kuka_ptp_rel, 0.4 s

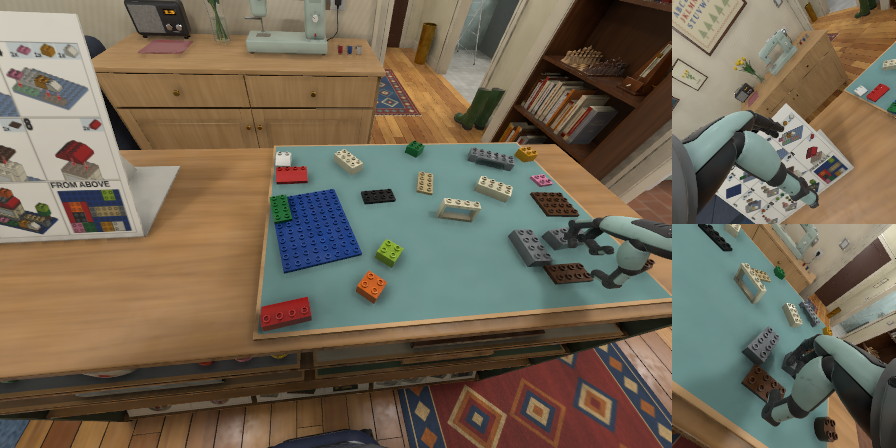R joints 122 143 -100 139 -116 68 -168, 387 -426 41, 0 1 -100, 100 -9 -1, 25, tips 14 13 91, 13 65 92, 5 37 63. L joints 131 84 -55 95 145 -135 94, 503 276 333, 0 0 -100, -100 0 0, 81, tips 13 10 103, 18 -89 104, 3 -90 105. Torso joints 106. Base. Head -9 32. Camera 249 -14 347, 63 -13 -77, -14 -99 5

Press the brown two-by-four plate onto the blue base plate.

R: PTP_REL {A1 -4.93, A2 0.90, A3 -0.57, A4 0.34, A5 3.31, A6 -7.47, A7 -2.98}
R: GRIP(24.8)
L: PTP_REL {A1 0.14, A2 0.00, A3 -0.03, A4 -0.04, A5 0.10, A6 -0.11, A7 0.07}
